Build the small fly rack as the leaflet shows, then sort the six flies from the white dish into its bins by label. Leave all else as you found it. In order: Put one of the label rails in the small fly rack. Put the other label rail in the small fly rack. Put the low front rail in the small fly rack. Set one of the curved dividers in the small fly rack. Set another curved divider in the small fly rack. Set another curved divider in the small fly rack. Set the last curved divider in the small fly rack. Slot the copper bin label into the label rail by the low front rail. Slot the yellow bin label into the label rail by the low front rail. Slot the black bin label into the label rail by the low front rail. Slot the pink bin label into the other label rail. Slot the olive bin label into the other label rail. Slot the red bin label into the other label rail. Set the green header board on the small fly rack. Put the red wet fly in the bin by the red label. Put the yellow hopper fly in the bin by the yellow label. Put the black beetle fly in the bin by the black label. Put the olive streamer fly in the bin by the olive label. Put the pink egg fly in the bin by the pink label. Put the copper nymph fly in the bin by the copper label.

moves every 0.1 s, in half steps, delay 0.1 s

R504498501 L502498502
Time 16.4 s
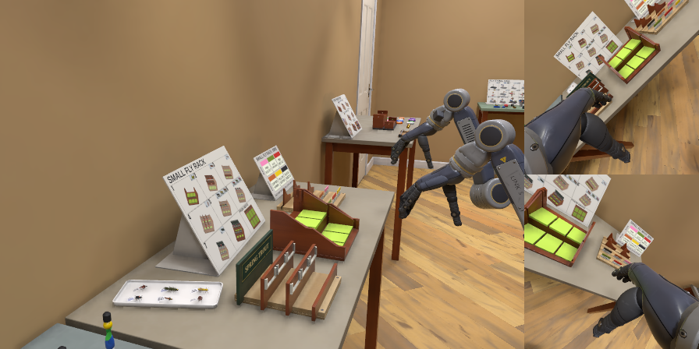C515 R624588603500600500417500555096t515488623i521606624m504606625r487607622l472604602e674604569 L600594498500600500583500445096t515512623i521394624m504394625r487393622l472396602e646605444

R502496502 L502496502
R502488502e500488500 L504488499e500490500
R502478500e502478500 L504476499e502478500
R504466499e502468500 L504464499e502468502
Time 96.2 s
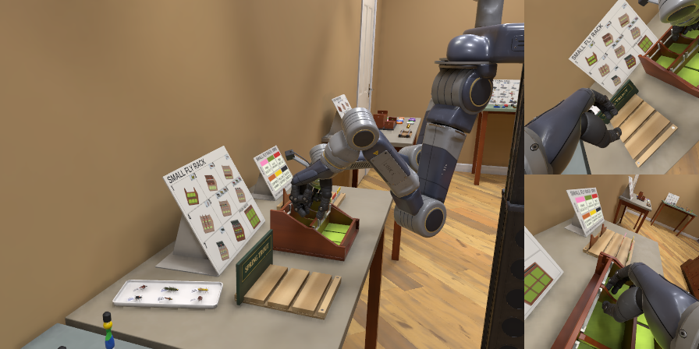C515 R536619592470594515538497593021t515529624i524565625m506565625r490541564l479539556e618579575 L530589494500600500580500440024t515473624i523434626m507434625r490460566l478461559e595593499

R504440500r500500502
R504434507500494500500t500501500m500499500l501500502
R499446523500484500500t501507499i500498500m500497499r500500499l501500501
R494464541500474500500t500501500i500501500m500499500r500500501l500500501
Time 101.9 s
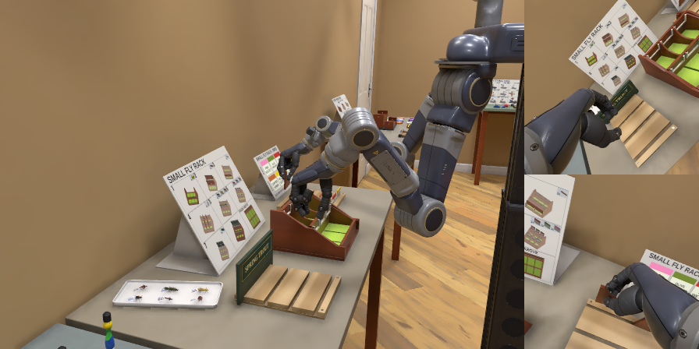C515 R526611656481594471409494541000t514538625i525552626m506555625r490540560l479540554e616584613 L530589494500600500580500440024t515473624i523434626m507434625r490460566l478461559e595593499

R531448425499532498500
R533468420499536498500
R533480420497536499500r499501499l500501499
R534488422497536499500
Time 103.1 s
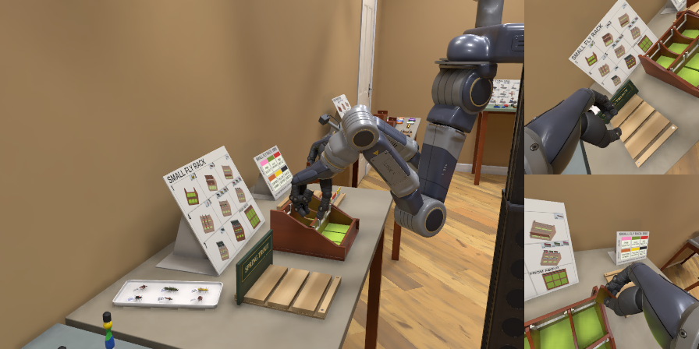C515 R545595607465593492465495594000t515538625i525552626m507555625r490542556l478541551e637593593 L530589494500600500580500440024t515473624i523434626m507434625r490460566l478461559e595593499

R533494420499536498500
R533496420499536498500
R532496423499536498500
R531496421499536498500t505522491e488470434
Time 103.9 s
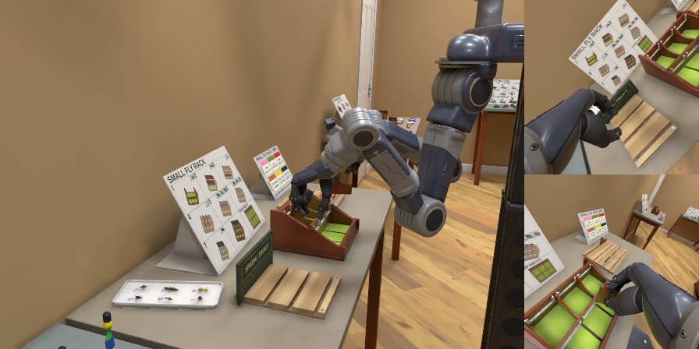C515 R557594573466593511520496598000t515538625i525552626m507555625r490542556l478541551e635582566 L530589494500600500580500440024t515473624i523434626m507434625r490460566l478461559e595593499

R500556457499524498500e500458448
R484570483499512498500e491476478
R477576503500504500500e482492500
R475572513
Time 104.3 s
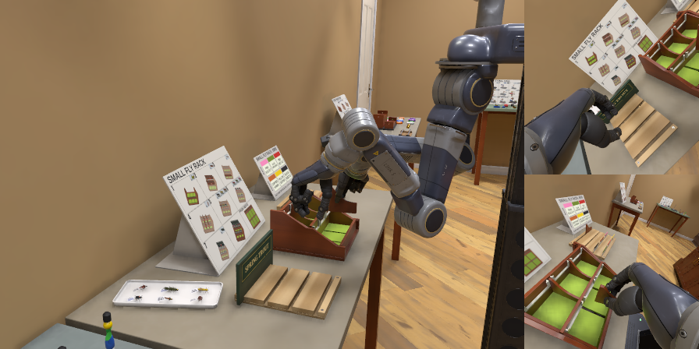C515 R557606563470594517538495592000t515538625i525552626m507554625r490542556l478541551e634573555 L530589494500600500580500440024t515473624i523434626m507434625r490460566l478461559e595593499

R483554511498500501500
R492534506
R499514503
hold
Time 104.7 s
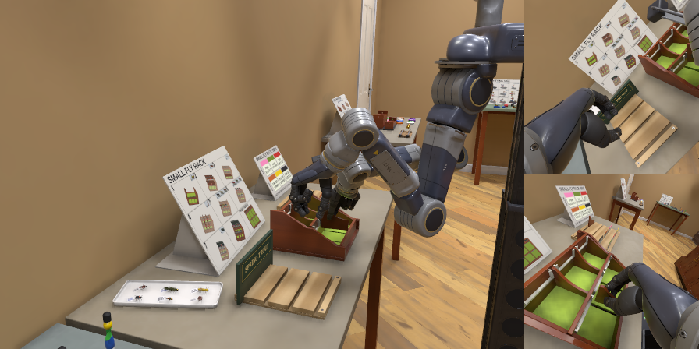C515 R553619565470594517539496592000t515538625i525552626m507554625r490542556l478541551e631573557 L530589494500600500580500440024t515473624i523434626m507434625r490460566l478461559e595593499

R504498503
hold
hold
hold
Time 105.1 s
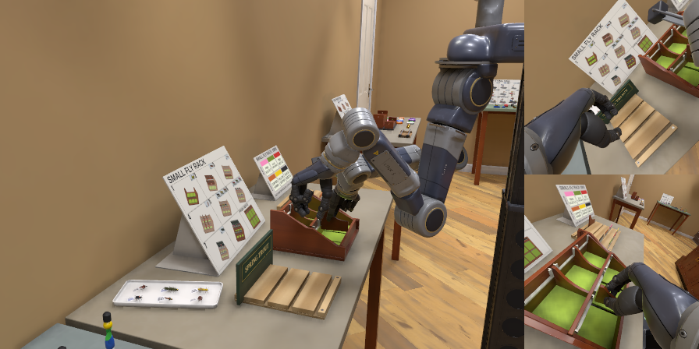C515 R553619565470594517539496592000t515538625i525552626m507554625r490542556l478541551e631574557 L530589494500600500580500440024t515473624i523434626m507434625r490460566l478461559e595593499

R501500502500502500500
R500500500498508501500
R499498503496514500500
R499498503496514500500
R497500504496510500500t506522491i495488495
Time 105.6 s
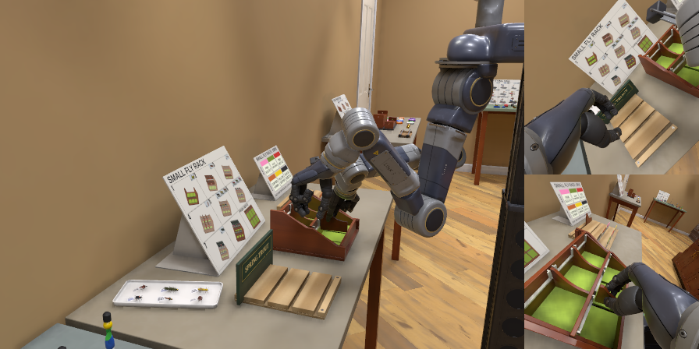C515 R552619565471594517544497590000t515538625i525552626m507554625r490542556l478541551e629572556 L530589494500600500580500440024t515473624i523434626m507434625r490460566l478461559e595593499

R496502505
R493504504
R495506503501500502500
R499510503
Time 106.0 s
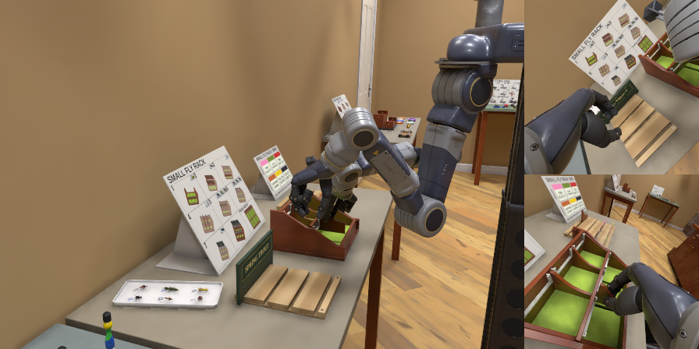C515 R550620566472594517548499588000t516538625i523553626m507554625r490542556l478541551e626570556 L530589494500600500580500440024t515473624i523434626m507434625r490460566l478461559e595593499

R502518504
R502522504
R503520501
R503516501
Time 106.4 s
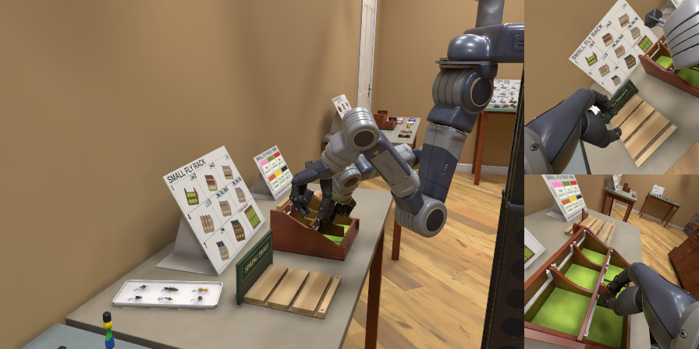C515 R550623566471594518548498588001t516538625i522553626m507554625r490542556l478541551e626571557 L530589494500600500580500440024t515473624i523434626m507434625r490460566l478461559e595593499

R504514503t504522491i498487495
R504508503
R503504501
hold
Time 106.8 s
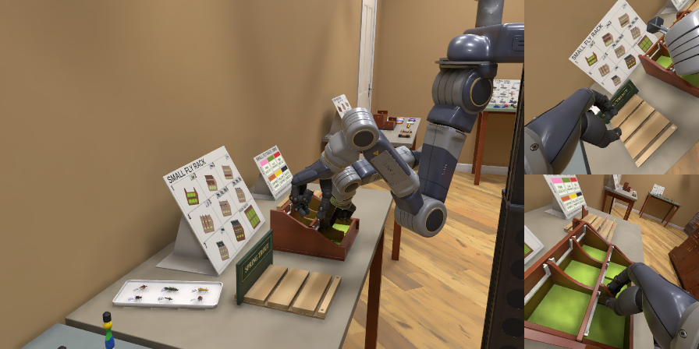C515 R550626566471594518548498588000t516538625i523553626m507554625r490542556l478541551e625571558 L530589494500600500580500440024t515473624i523434626m507434625r490460566l478461559e595593499

R503498501
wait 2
Rt503522491i498488495
R503500501504492498500
R503500501506486499500
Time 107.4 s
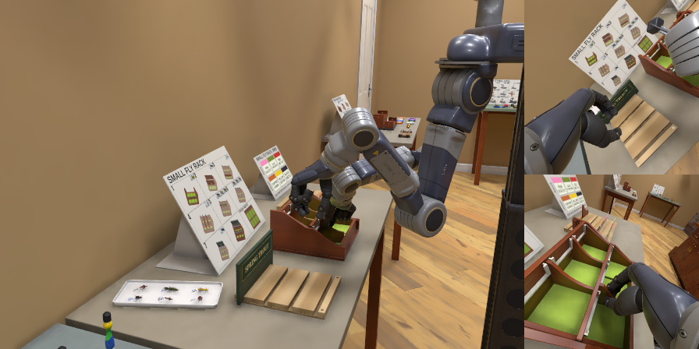C515 R550627566471594517548498588000t516538625i524553626m507554625r490542556l478541551e625571558 L530589494500600500580500440024t515473624i523434626m507434625r490460566l478461559e595593499

R503504501504490500500
R503508501
R503510501
R503510501
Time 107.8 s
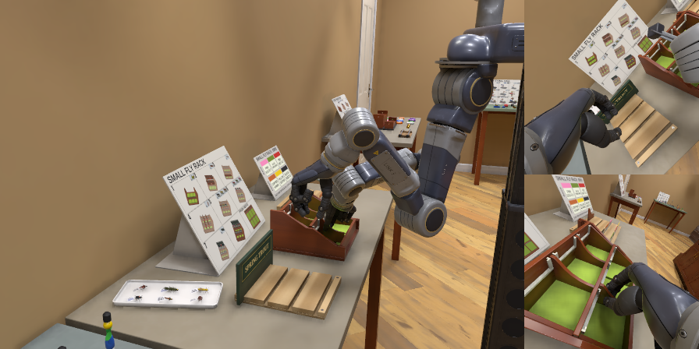C515 R551628566471594519542495591000t516538625i525553626m507554625r490542556l478541551e626572559 L530589494500600500580500440024t515473624i523434626m507434625r490460566l478461559e595593499

R504510503
R504510503
hold
R503498501
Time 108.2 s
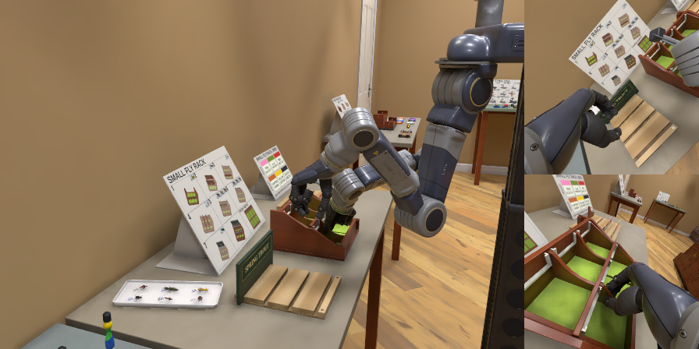C515 R551630566471594519542495591000t516538625i525553626m507554625r490542556l478541551e626573559 L530589494500600500580500440024t515473624i523434626m507434625r490460566l478461559e595593499

hold
hold
hold
hold
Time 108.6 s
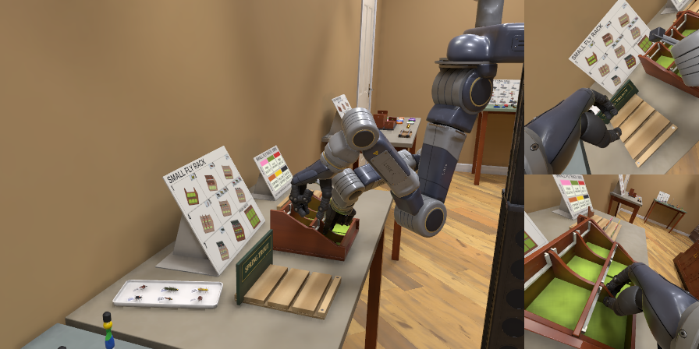C515 R551630566471594518542495591000t516538625i525553626m507554625r490542556l478541551e626573559 L530589494500600500580500440024t515473624i523434626m507434625r490460566l478461559e595593499

hold
Rt501519493i497490496m499492496
R501498502t501508498i499496499m499497499
Rt500499500i500501500m500501500
R503498501t500498500i500502500m500502500
Rt500497500i500504500m500503500
Rt500497500i500504500m500504500
Rt500491500i499511500m500509500r500500503l500499502
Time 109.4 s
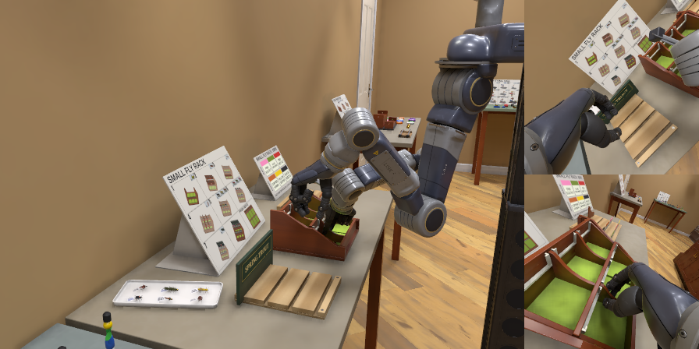C515 R551630566471594518542495591008t516534625i525557626m507558625r490542556l478541551e626573559 L530589494500600500580500440024t515473624i523434626m507434625r490460566l478461559e595593499

Rt500494499i499509499r500499504l500498505
Ri499506499m499505500r500497504l500499504
Rr500499505
R503492501t499500500l501500502
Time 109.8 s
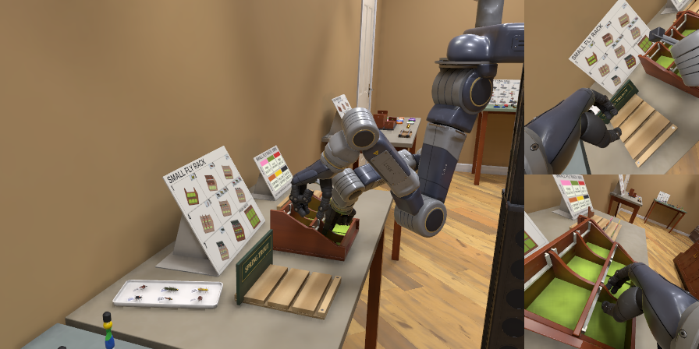C515 R551630566471594518542495591022t516528624i524565625m506565625r490540561l478540556e626573559 L530589494500600500580500440024t515473624i523434626m507434625r490460566l478461559e595593499

R503482501r500500504
R503464501r500500502l500500502
R501442502r500500502l500500502
R501428511500496500500t500502500i500499500m500499500l500499502
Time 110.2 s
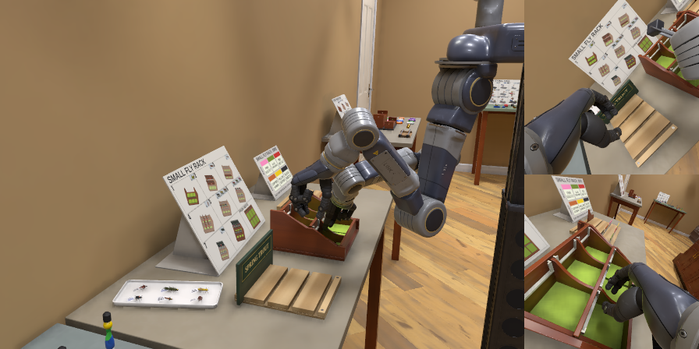C515 R551624566471594518542495591022t515528624i524565625m506565625r490540565l478540558e627573558 L530589494500600500580500440024t515473624i523434626m507434625r490460566l478461559e595593499

R502422526500490500500t501507499i500497499m500497499r500500499l501499500
R501432549500482500500t500501500i500499500m500499500r500500501l501500501
R496456574500472500500
R492478592501466502500l500500501e530544541
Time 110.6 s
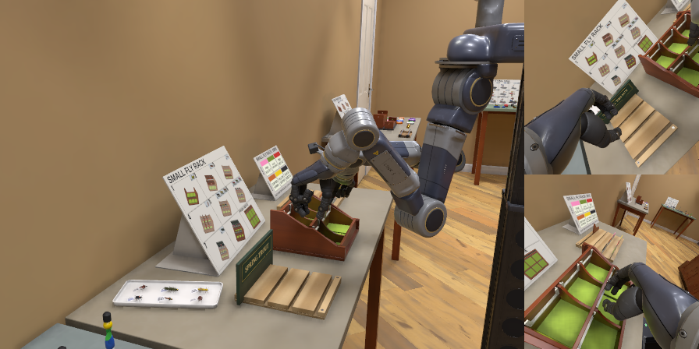C515 R550608576469594513529496596018t515531624i524564625m506563625r490541566l479539559e632578561 L530589494500600500580500440024t515473624i523434626m507434625r490460566l478461559e595593499

R490490598503466501500m500501500
R493494594503466501500t500499500
R493498594501464502500
R494500596501464502500
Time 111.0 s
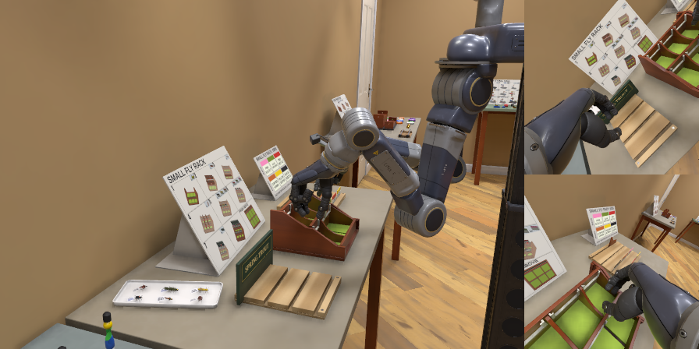C515 R547607594466594506506495600020t515530624i524564625m506564625r490541566l479539560e637585569 L530589494500600500580500440024t515473624i523434626m507434625r490460566l478461559e595593499

R494500596503464501500
R493500594502464499500
R492498597500464500500
R490498598501466502500
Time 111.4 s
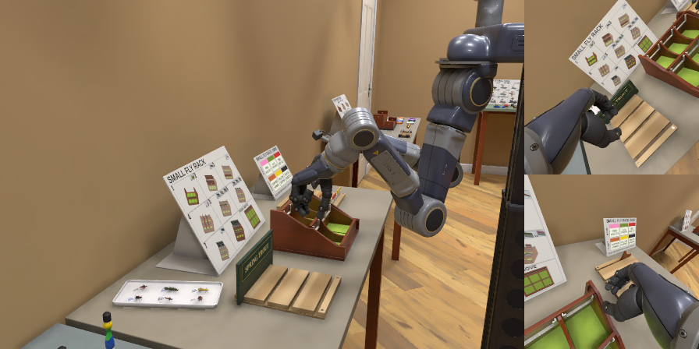C515 R545607614466594497478495597020t515529624i524564625m506564625r490541566l479539560e641591581 L530589494500600500580500440024t515473624i523434626m507434625r490460566l478461559e595593499

R489496596501466502500
R491496595500464500500e473498517
R491498595500464500500e460492514
R491500595499464503500
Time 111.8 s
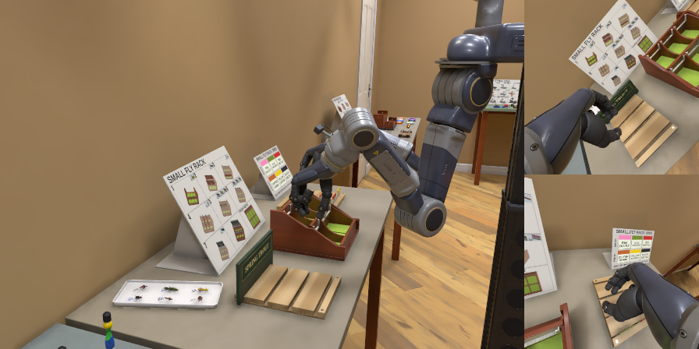C515 R542606635468594488452495588020t515529624i524564625m506564625r490541566l479539560e638592587 L530589494500600500580500440024t515473624i523434626m507434625r490460566l478461559e595593499

R490500593499464503500
R490500593500466500500
R488500594500466500500
R488500594501464502500
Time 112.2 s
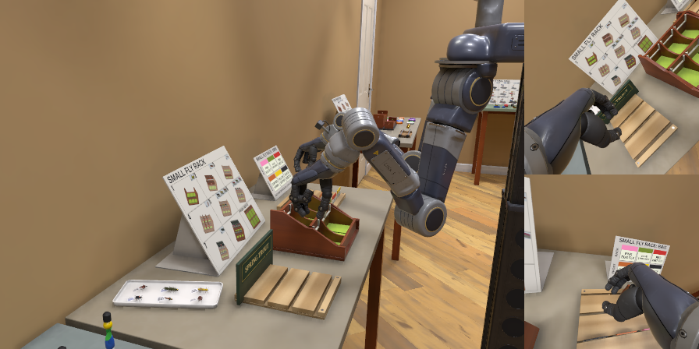C515 R539606658473594479428495570020t515529624i524564625m506564625r490541566l479539560e621587597 L530589494500600500580500440024t515473624i523434626m507434625r490460566l478461559e595593499

R491502595501464502500
R493506594501464502500
R490512593501464502500
R492526579501470502500
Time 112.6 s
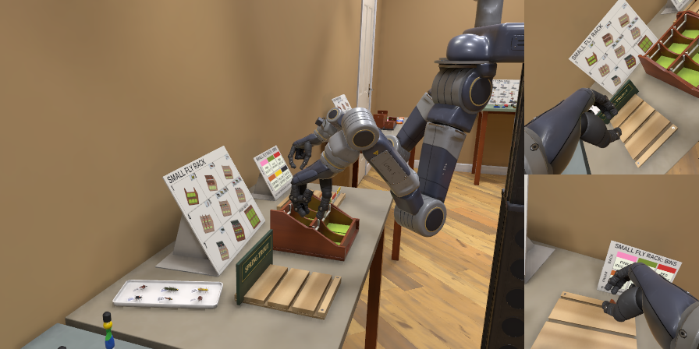C515 R537608677478594473414494550020t515529624i524564625m506564625r490541566l479539560e611580612 L530589494500600500580500440024t515473624i523434626m507434625r490460566l478461559e595593499

R498548548501482502500
R503556519500492500500
R504544503502496499500
R502526499
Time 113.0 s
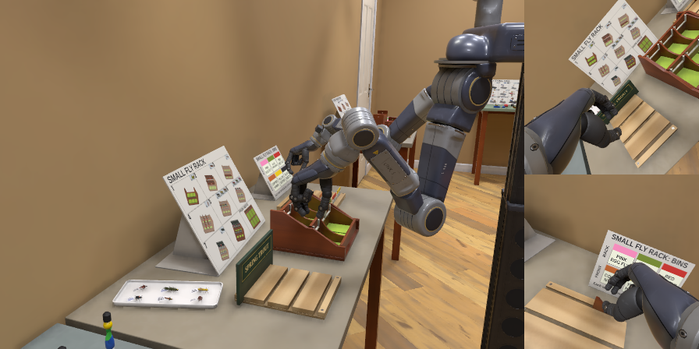C515 R537618686482594470408494539020t515529624i524564625m506564625r490541566l479539560e608574626 L530589495500600500580500440024t515473624i523434626m507434625r490460566l478461559e595593499

hold
hold
hold
hold
hold
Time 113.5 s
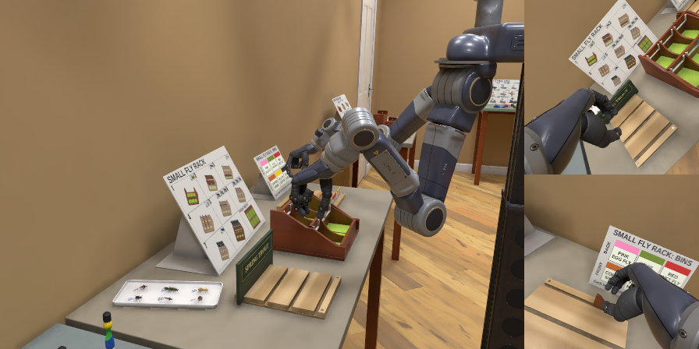C515 R537620686482594471408494538020t515529624i524564625m506564625r490541566l479539560e608574627 L530589494500600500580500440024t515473624i523434626m507434625r490460566l478461559e595593499

R503498496
hold
hold
hold
R502506499
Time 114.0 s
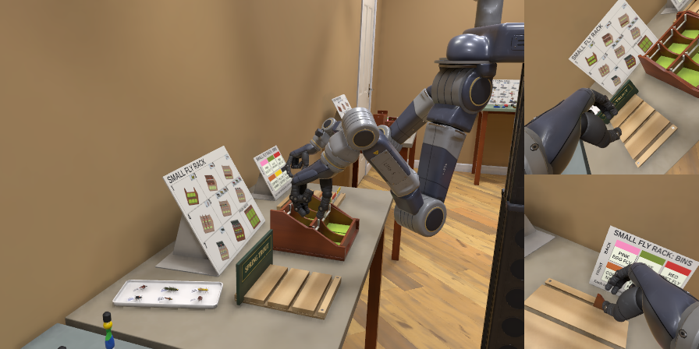C515 R537620686482594471408494538020t515529624i524564625m506564625r490541566l479539560e608575626 L530589494500600500580500440024t515473624i523434626m507434625r490460566l478461559e595593499

R504512498498502501500
R504522498
R502530499e497496504
R500534500e497496506
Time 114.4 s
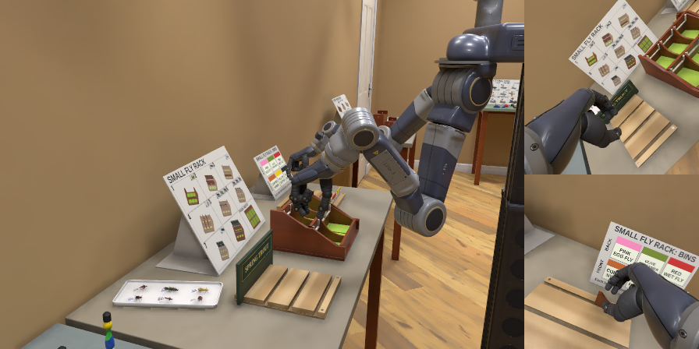C515 R537624686481594470408494539020t515529624i524564625m506564625r490541566l479539560e609575626 L530589494500600500580500440024t515473624i523434626m507434625r490460566l478461559e595593499

R498532501
R501524502
R502514499t500504500i500496500m500496500
R502508499i500495500m500495500
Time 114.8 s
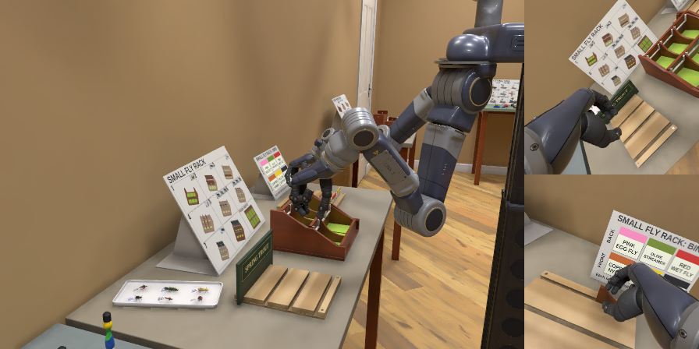C515 R536630686481594470408494539020t515529624i524564625m506564625r490541566l479539560e609575628 L530589494500600500580500440024t515473624i523434626m507434625r490460566l478461559e595593499

Rt500504500i500495500m500495500
R502500499t500504500i500495500m500495500
Rt500504500i500495500m500495500
Rt500504500i500495500m500495500
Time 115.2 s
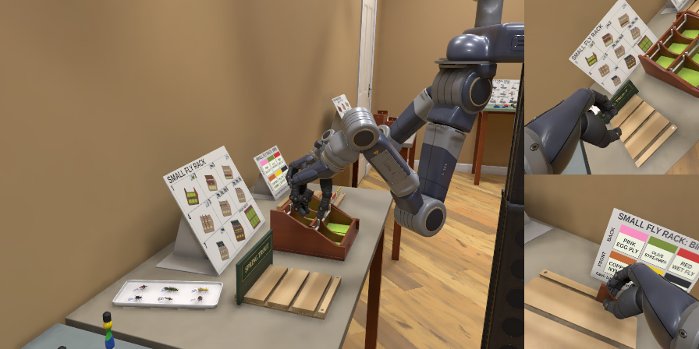C515 R536631686481594470408494539008t515535624i524558626m506558625r490541566l479539560e609575628 L530589494500600500580500440024t515473624i523434626m507434625r490460566l478461559e595593499

Rt500504500i500494500m500495500
Rt499500500m500497500
Rt501508497i499497498m500497498r500500499l500500499
R504498498t502516494i498495497m500495496r500500497l501500497
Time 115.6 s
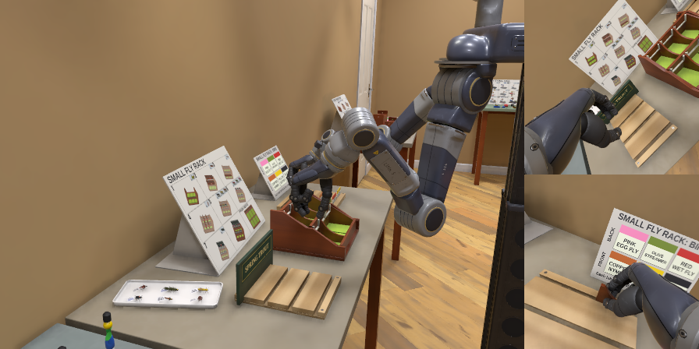C515 R536631686481594470408494539003t515535625i524553626m506554626r490541566l479539560e609575628 L530589494500600500580500440024t515473624i523434626m507434625r490460566l478461559e595593499

R504486498t503522491i498493496m499493495
R503474496500502500500t502519493m499492496r500500497l501501497
R506460486500506500500i498490496m499491496r500500497l501500497
R511454469500512500500r500500497
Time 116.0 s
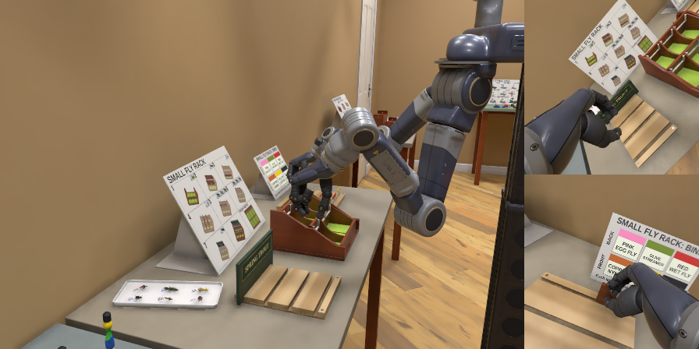C515 R537628685481594471409494540001t515538624i524554625m506554625r490540563l479540556e609575627 L530589494500600500580500440024t515473624i523434626m507434625r490460566l478461559e595593499

R519456445500522500500r500500497l500500498
R527464423499530498500
R533468413499534498500r500501497l500500498
R532470411498536501500
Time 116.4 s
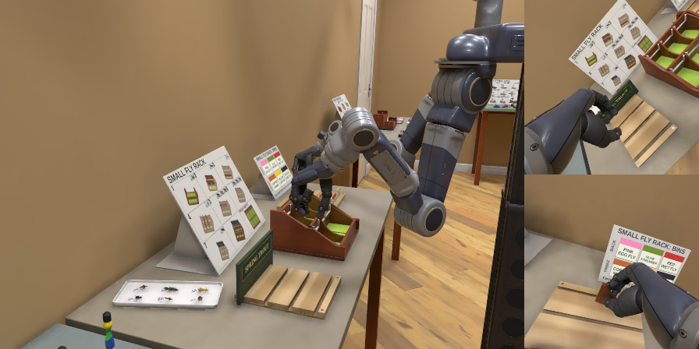C515 R541619672476594475418494556001t515538624i524554625m506554625r490540560l479540554e615583611 L530589494500600500580500440024t515473624i523434626m507434625r490460566l478461559e595593499

R532474414498536501500l500501498e576534429
R529478417499534498500r499501498
R528480415499534498500
R528480415497536499500
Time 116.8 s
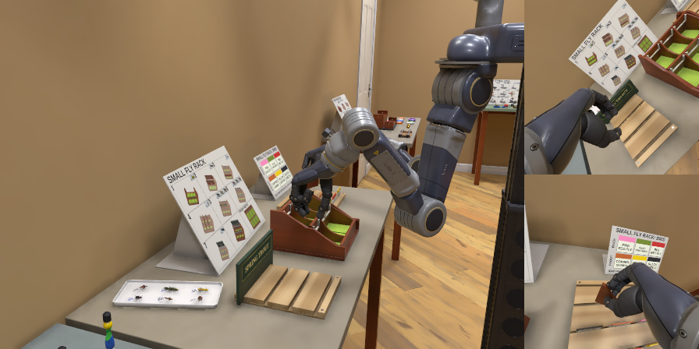C515 R547613653471594482436494576001t515538624i524554625m506554625r490542557l479541552e632592595 L530589494500600500580500440024t515473624i523434626m507434625r490460566l478461559e595593499

R528478415497536499500r500501499l500501499
R525476415499534498500
R525476415500534500500
R527476414500536500500
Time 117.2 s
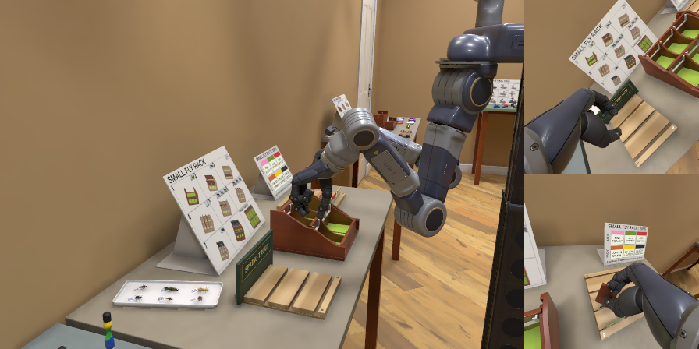C515 R553607632466594492461494592001t515538624i524554625m506554625r490542556l478542551e650595593 L530589494500600500580500440024t515473624i523434626m507434625r490460566l478461559e595593499

R527478414499536498500
R527478414499536498500
R527476414499536498500
R527472414499536498500e477482440
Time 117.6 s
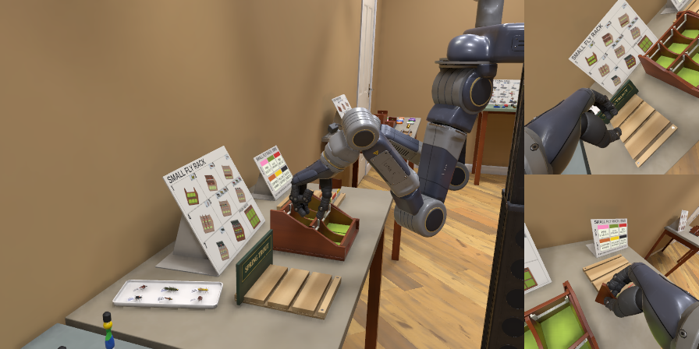C515 R558602616464593500485494599001t515538624i524554625m506554625r490542556l478542551e650595590 L530589494500600500580500440024t515473624i523434626m507434625r490460566l478461559e595593499

R526474412499536498500
R525478410499534498500
R524484415499534498500
R521490419499536498500
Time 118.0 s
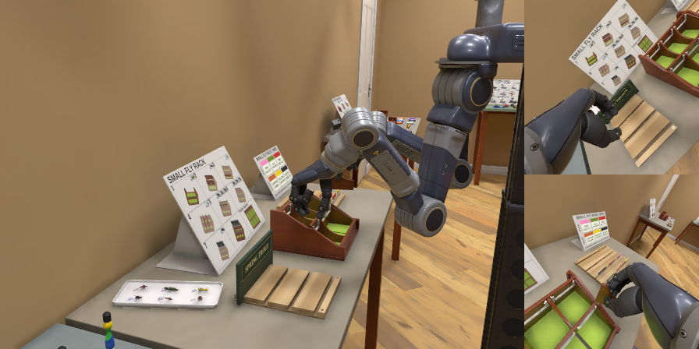C515 R563597597465593509511495599001t515538624i524554625m506554625r490542556l478542551e646591578 L530589494500600500580500440024t515473624i523434626m507434625r490460566l478461559e595593499

R517502421499536498500e484458427
R510520425499532498500e491458430
R499546451499522498500e492476463
R486566482499512498500e490494494
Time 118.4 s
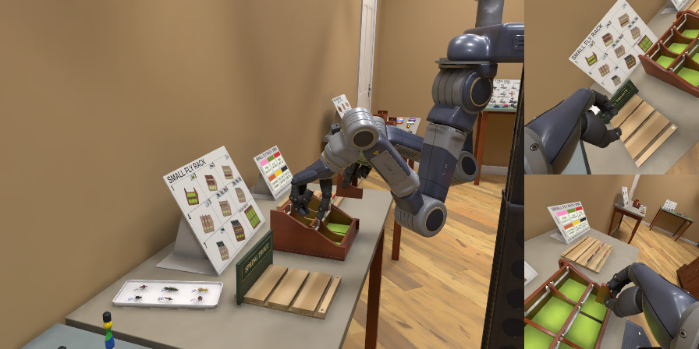C515 R566601580470594518537494593001t515538624i524554625m506554625r490542556l478542551e643582563 L530590494500600500580500440024t515473624i523434626m507434625r490460566l478461559e595593499

R479574504e489502506
R477570512498500501500e491504509
R482552509
R492532506
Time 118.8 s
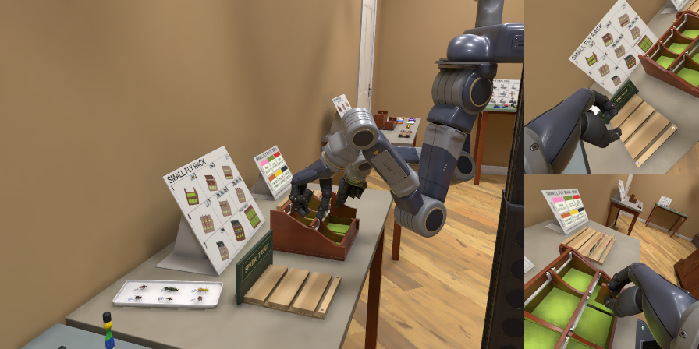C515 R561615581470594518539495592001t515538624i524554625m506554625r490542556l478542551e641582564 L529589494500600500580500440024t515473624i523434626m507434625r490460566l478461559e595593499

R499514503
hold
hold
hold
hold
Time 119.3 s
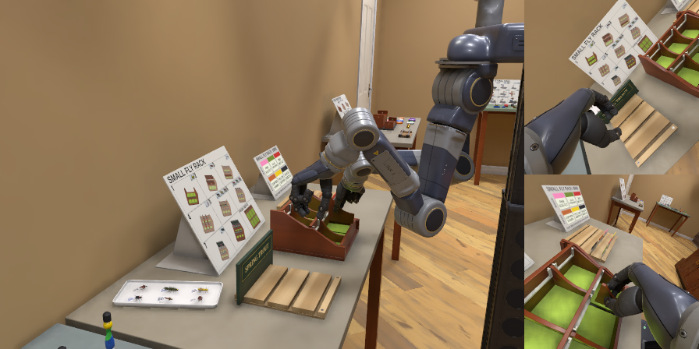C515 R560618582470594518539495592001t515538624i524554625m506554625r490542556l478542551e640583565 L530589494500600500580500440024t515473624i523434626m507434625r490460566l478461559e595593499

hold
R502500504
hold
hold
R503498501
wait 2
R496502502501504497500
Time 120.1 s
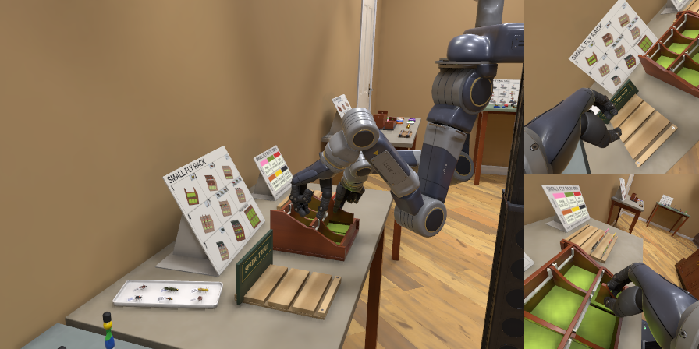C515 R560618582470594518539495592001t515538624i524554625m506554625r490542556l478542551e640583565 L530589494500600500580500440024t515473624i523434626m507434625r490460566l478461559e595593499

R489506506502506495500
R488506506
R491504505
R496504505
